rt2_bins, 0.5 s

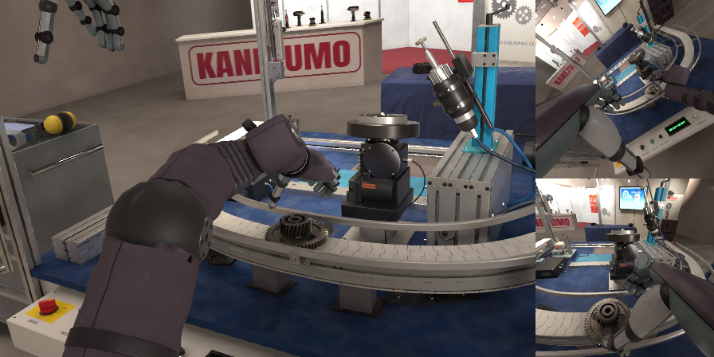R 853 -6 270, 32 47 -82, 90 -43 11, 90, tips 15 -11 139, 21 95 140, 4 94 140, -13 95 136, -27 98 121. L 514 135 609, 0 0 -100, -100 0 0, 114, tips 15 24 137, 21 -109 141, 4 -109 140, -13 -110 136, -28 -111 118. Camera -10 -476 670, 80 49 -35, 49 -87 -9

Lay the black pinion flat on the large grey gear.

0 101 121 143 128 128 128 53 128 128 128 128 128 128 128 128 128 128 128 128 128 128 128 128 128 128 128 128 128 0 128 128 128 128 128 128 128 128 128 128 128 128 128 128 128
